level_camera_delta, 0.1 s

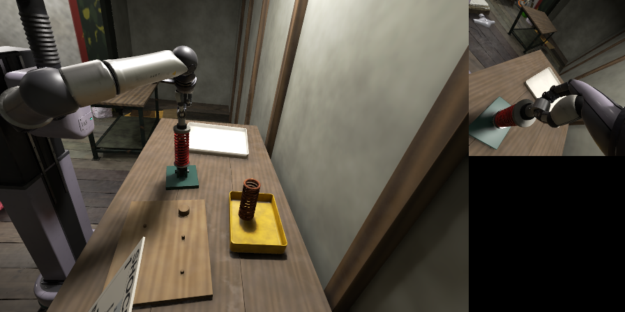R -147 265 709, 0 100 -1, -14 1 99, 14, tips 12 26 104, 20 51 106, 6 54 106, -8 34 55. Base. Camera 539, 6 50 86, 99 -12 0

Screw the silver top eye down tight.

R500500499501569500487t502516495i498491497m499489496r500500497 B500500500
